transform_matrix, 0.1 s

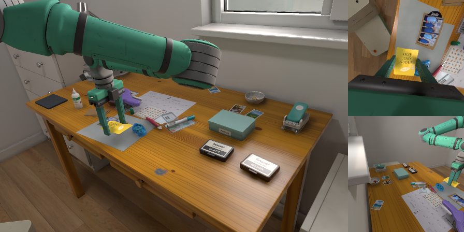R 172 296 778, 0 -1 -100, 60 80 -1, 72. Camera 396 -535 1274, 0 87 -50, 99 -6 -10
matrix: -0.800 0.600 -0.004 0.172 0.600 0.800 -0.006 0.296 0.000 -0.008 -1.000 0.778; gripper: 0.072

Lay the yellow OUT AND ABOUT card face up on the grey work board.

matrix: -0.800 0.600 -0.004 0.171 0.600 0.800 -0.002 0.296 0.002 -0.004 -1.000 0.777
